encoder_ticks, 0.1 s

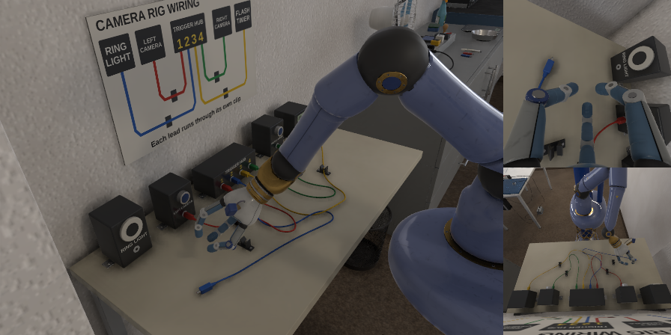R joints -48 45 -33 116 -55 -47 118, 561 293 859, 47 60 -65, 87 -45 21, 31, tips 0 -24 146, 20 12 146, -21 12 147. Torso joints 501. Base. Camera 72 730 1456, 53 -66 -54, -80 -60 -5
1504,2556,1668,3369,1423,1518,3394,31,0,-24,146,20,12,146,-21,12,147,501,0,0,2048

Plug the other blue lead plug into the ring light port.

1489,2561,1663,3348,1311,1488,3339,32,0,-24,146,20,12,146,-21,12,147,502,0,0,2048
